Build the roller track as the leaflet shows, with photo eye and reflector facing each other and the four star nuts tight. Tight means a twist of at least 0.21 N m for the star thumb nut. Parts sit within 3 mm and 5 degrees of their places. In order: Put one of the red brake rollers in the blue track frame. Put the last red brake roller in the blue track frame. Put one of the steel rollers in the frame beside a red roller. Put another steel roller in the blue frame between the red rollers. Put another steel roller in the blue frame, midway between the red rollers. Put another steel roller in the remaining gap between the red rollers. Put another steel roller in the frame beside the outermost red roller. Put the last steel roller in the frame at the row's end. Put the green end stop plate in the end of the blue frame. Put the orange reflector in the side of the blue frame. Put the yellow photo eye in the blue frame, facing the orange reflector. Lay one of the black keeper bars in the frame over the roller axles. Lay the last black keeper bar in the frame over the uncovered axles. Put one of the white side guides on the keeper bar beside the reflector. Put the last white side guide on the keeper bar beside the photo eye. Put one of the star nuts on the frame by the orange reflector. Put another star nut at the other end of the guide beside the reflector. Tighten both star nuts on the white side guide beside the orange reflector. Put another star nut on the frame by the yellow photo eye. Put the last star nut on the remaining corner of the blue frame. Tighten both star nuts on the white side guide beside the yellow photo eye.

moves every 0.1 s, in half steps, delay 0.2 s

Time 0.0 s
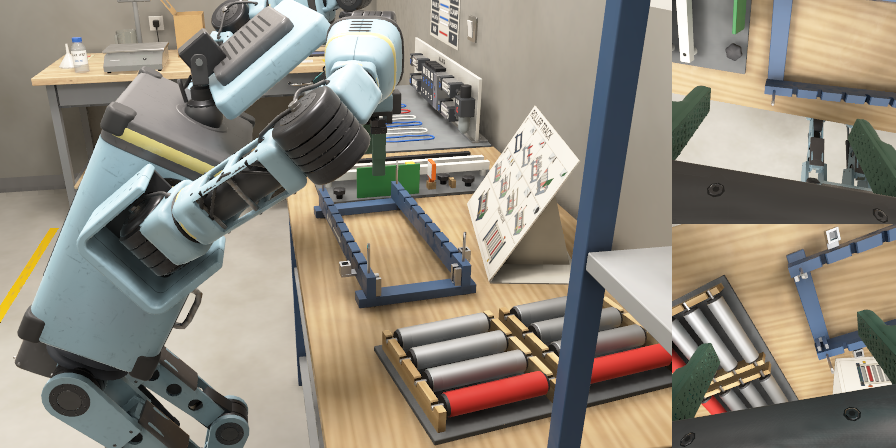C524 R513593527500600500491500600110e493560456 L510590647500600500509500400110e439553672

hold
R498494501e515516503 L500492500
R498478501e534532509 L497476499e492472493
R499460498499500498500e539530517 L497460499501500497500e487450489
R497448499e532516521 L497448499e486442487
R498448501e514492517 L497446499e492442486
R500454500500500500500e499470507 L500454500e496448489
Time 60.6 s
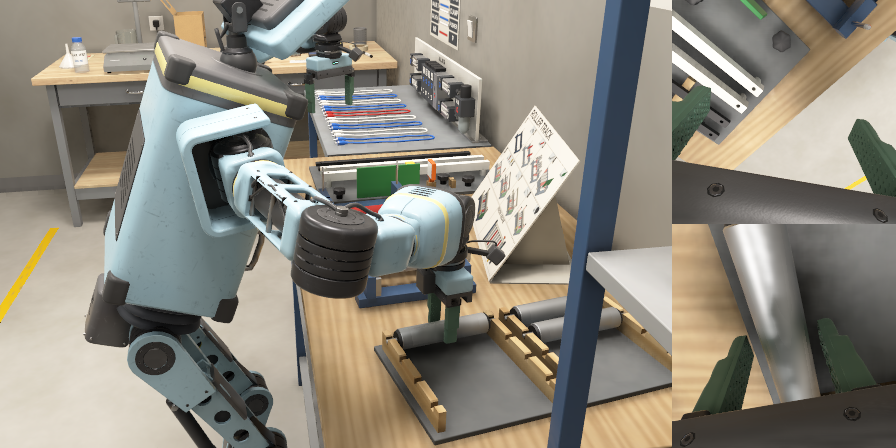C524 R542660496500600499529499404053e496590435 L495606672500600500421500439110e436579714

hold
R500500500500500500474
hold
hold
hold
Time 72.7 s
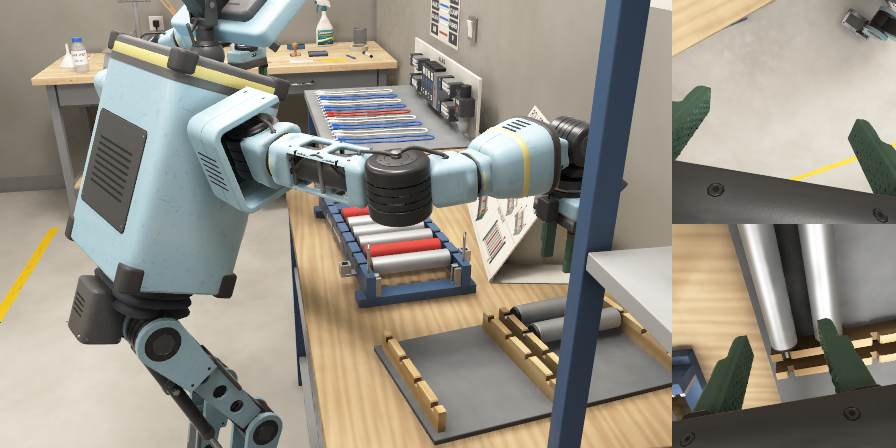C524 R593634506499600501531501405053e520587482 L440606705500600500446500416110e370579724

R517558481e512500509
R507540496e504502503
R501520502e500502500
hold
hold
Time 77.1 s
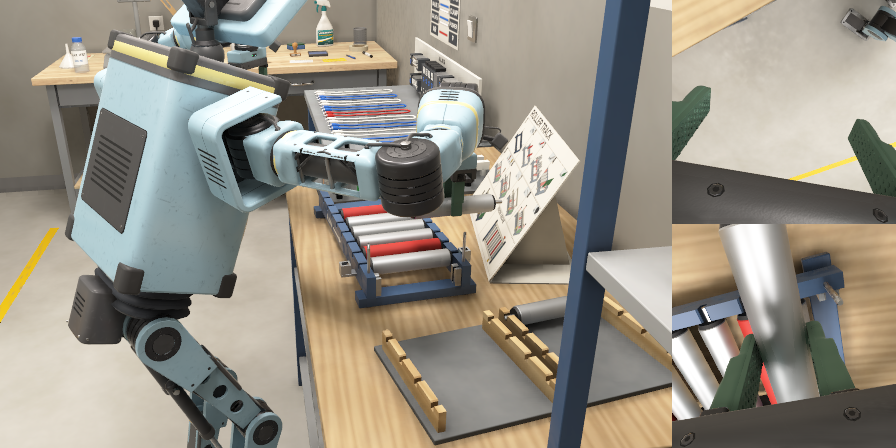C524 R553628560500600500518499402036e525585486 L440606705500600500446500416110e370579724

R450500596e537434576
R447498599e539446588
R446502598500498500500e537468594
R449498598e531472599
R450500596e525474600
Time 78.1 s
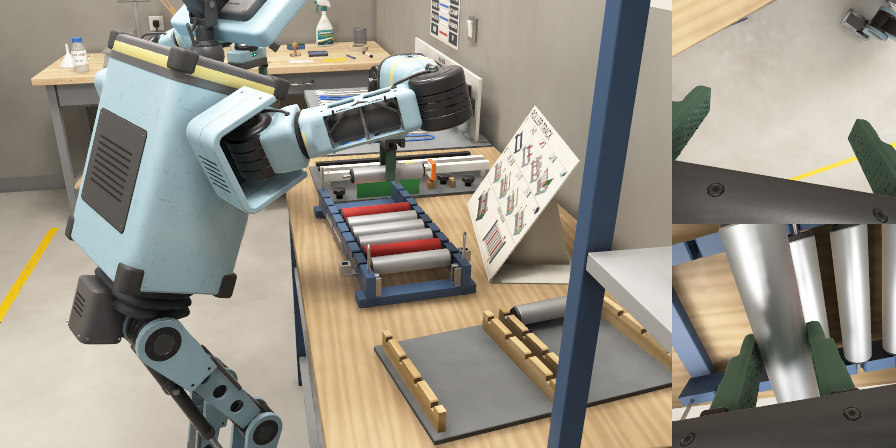C524 R525629612500600499519499402036e543568535 L440606705500600500446500416110e371579724

R473558551
R487556526
R498538508
R502518499
R501506497
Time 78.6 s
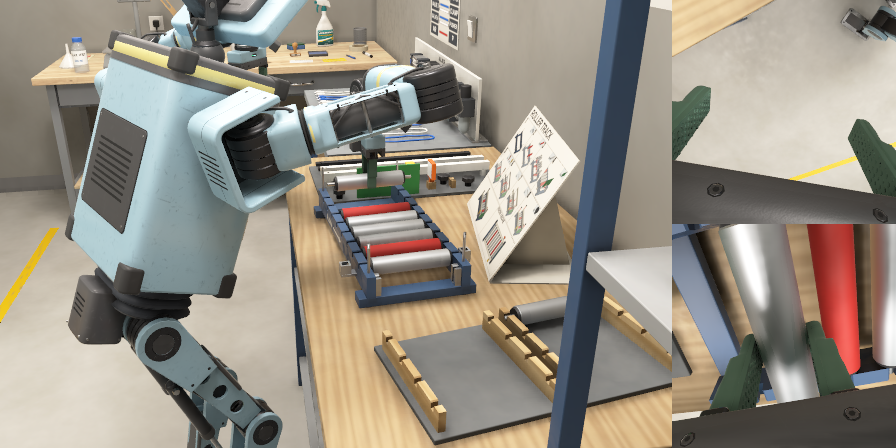C524 R517641627500600500520500402036e543570556 L440606706500600500446500416110e371579724

hold
hold
R500514500
R500528500
R500536500
R500536500
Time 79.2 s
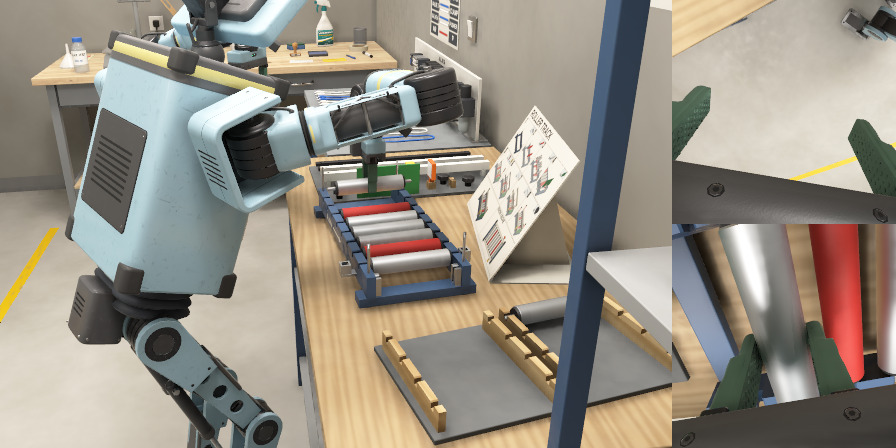C524 R517644627500600500520500402036e543573556 L440606705500600500446500416110e371579724

R499532498
R499526498
R500520500
R500516500
R500510500
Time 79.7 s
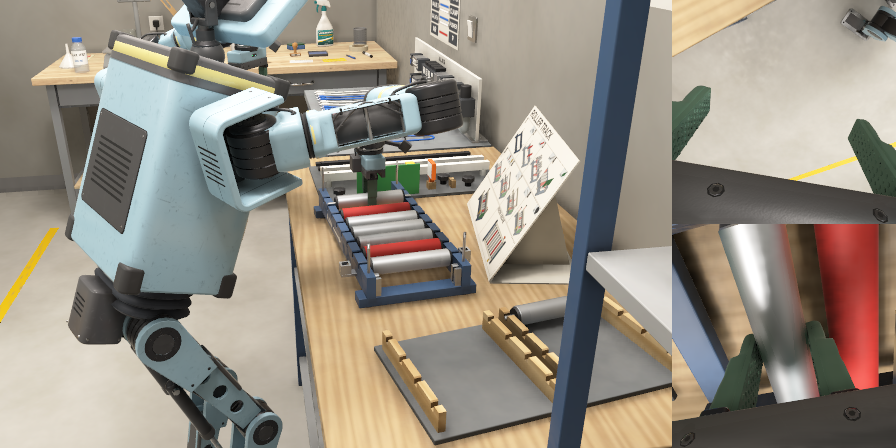C524 R517653627500600500520500402036e544578557 L440606705500600500446500416110e371579724

hold
hold
R500500500500500500510
R500500500500500500508
hold
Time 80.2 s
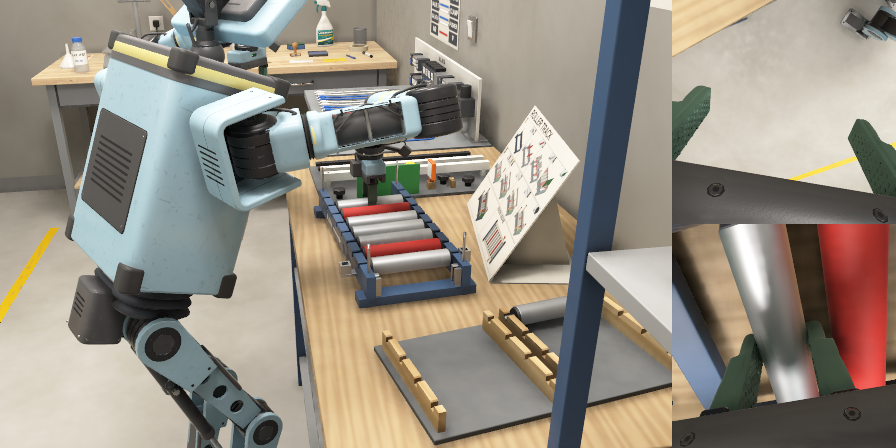C524 R517655627500600500520500402036e544579558 L440606705500600500446500416110e371579724

hold
hold
hold
R500476500
R501450497e496468493
R506422490e496456480
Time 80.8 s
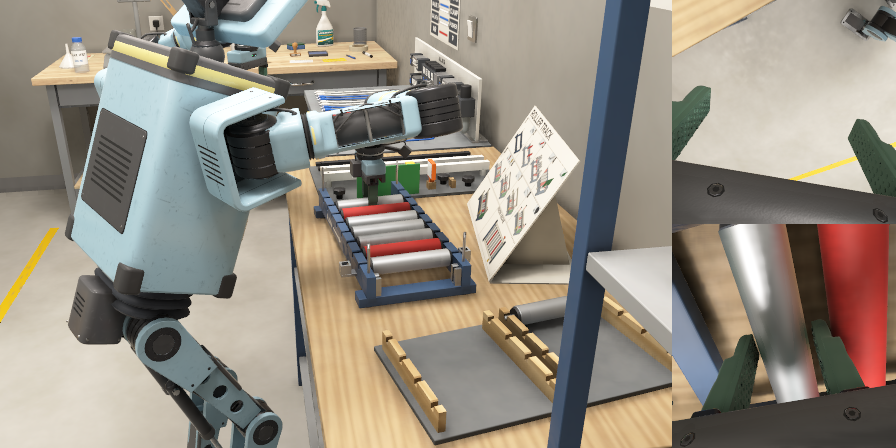C524 R517655627500600500520500402044e544579558 L440606705500600500446500416110e371579724

R514408479e496454463
R531420456500498500500e500464436
R548442433498498501509e502480412
R557470417498498501500e501498402
R560488413e497508399
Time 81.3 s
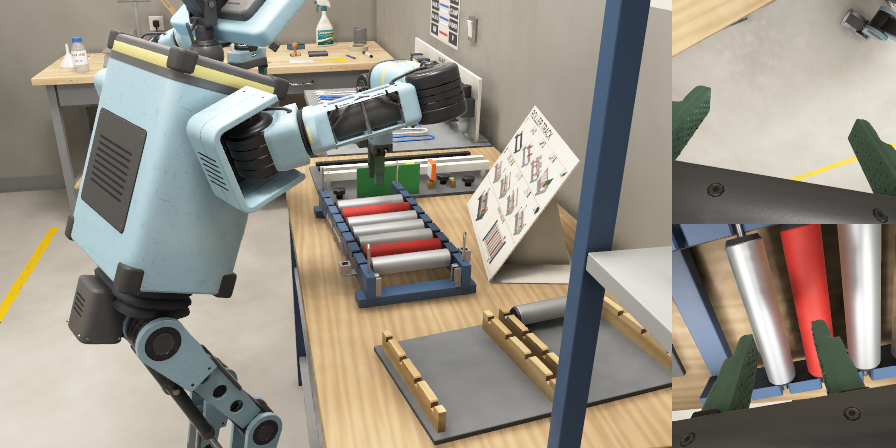C524 R522634620500600500521500402045e543569549 L440606706500600500446500416110e371579724

R560498410500498500500e491516400
R562500409
R562502409498498501500
R560502410
R561500412499498498500
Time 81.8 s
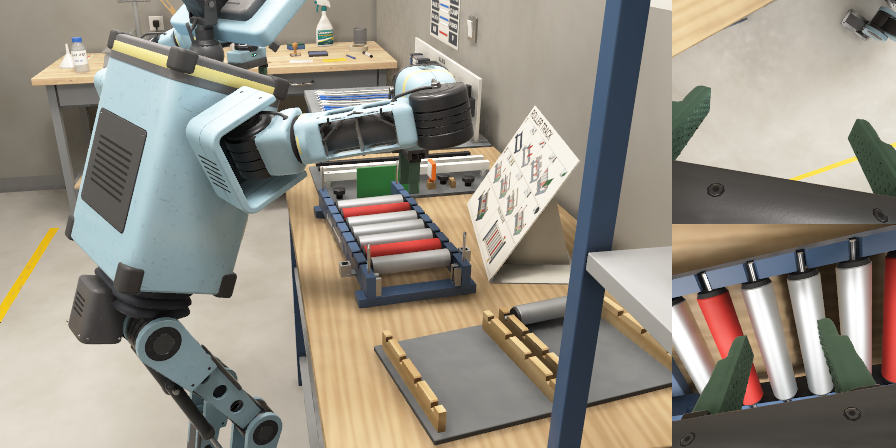C524 R539632595500600500522500403053e541571521 L440606705500600500446500416110e371579724

R561500412499498498500
R560500410
R562500409500498500500
R562500409
R560500410499498498500
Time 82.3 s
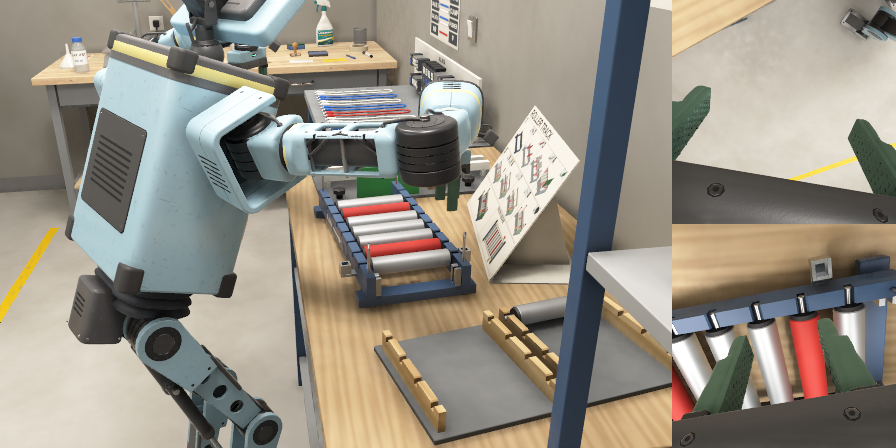C524 R556632571500600500524500403053e533579499 L440606705500600500446500416110e371579724

R561500412499498498500
R561500412497498499500
R563500411498498501500
R562500409500498500500
R560500410499498498500
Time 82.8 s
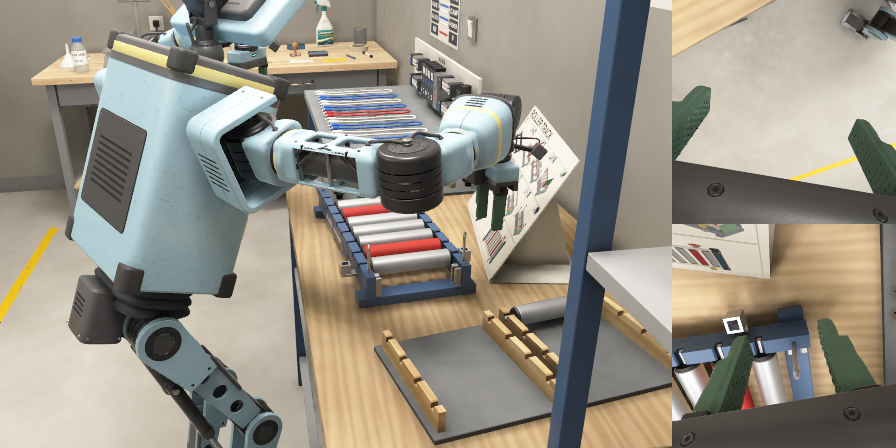C524 R573632546499600500526500404053e525585487 L440606705500600500446500416110e371579724

R561502412499498498500
R561512412499498498500
R557526417499498498500
R546548434
R532566455
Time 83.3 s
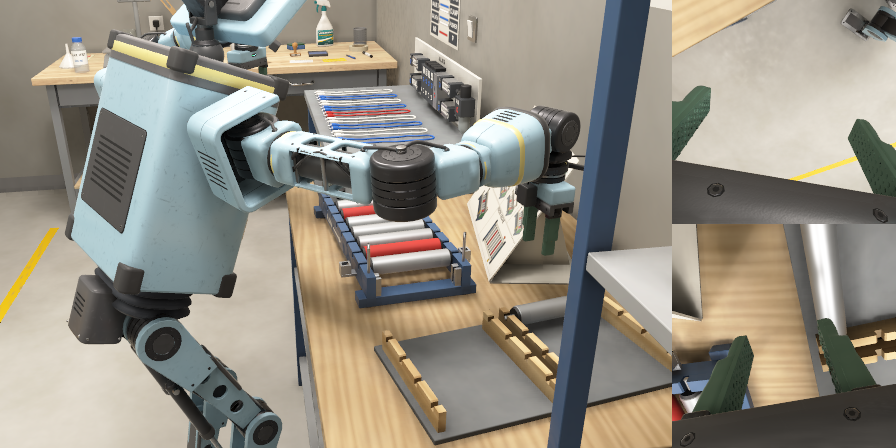C524 R589633522499600501528501404053e522586484 L440606705500600500446500416110e371579724

R515562478
R504542495499498498500e504498503 Le501500502
R501522502
hold
hold
